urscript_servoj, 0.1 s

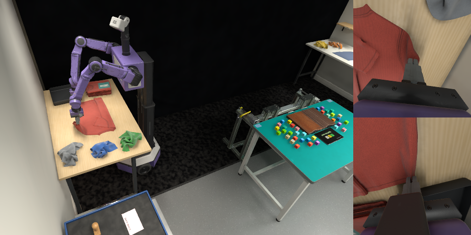R joints 112 17 23 100 -66 -32 -19, 485 -188 850, 9 0 -100, 100 0 9, 4. L joints 122 -12 3 93 13 -26 -77, 530 165 895, 10 0 -100, 100 0 10, 2. Torso joints 840. Base. Camera 563 1729 2219, -39 -65 -65, -89 46 8
servoj([1.9601, 0.2956, 0.3946, 1.7488, -1.1586, -0.5545, -0.3237]) # right
rq_move(245) # right
servoj([2.1277, -0.2118, 0.0514, 1.6245, 0.2303, -0.4583, -1.3514]) # left
rq_move(250) # left
set_torso([0.840])
set_base([0.000, 0.000, 0.0000])

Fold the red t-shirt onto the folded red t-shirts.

servoj([2.0332, 0.2292, 0.3223, 1.8432, -1.2975, -0.4428, -0.1729]) # right
rq_move(248) # right
servoj([2.2489, -0.2233, 0.0858, 1.8075, 0.2104, -0.3373, -1.3748]) # left
rq_move(255) # left
set_base([0.000, 0.000, -0.0006])
